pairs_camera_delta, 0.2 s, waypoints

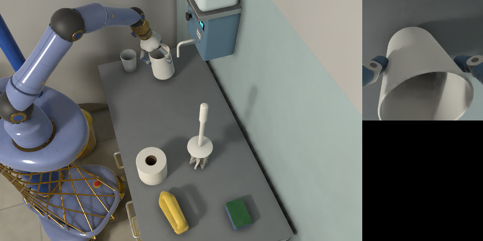R -92 -282 1430, 32 41 85, 87 -49 -9, 90, tips 0 -55 147, 46 24 147, -46 24 147. Camera 1161, 0 -56 -83

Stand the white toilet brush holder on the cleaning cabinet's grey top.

position x=-19 y=+43 z=-31 rotation rx=-0.5 ry=-2.7 rz=-3.0 grip=-15 thumb thumb_x=+0 thumb_y=+9 thumb_z=-1 index index_x=-17 index_y=-7 index_z=-2 middle middle_x=+16 middle_y=-5 middle_z=-1
